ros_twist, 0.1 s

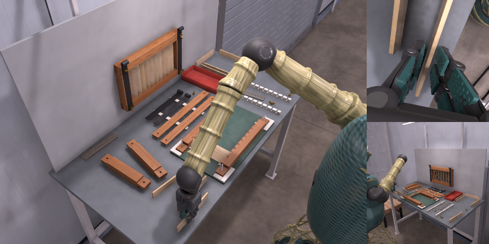R 592 263 31, 0 0 -100, -97 22 0, 20. Base. Camera 331 848 1127, 31 -65 -69, -90 -43 0

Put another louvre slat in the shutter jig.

twist: {linear: {x: 0.000, y: 0.002, z: -0.003}, angular: {x: 0.00, y: 0.00, z: 0.00}}
gripper: {position: 0.000}
cmd_vel: {linear: {x: 0.000, y: 0.000}, angular: {z: 0.00}}
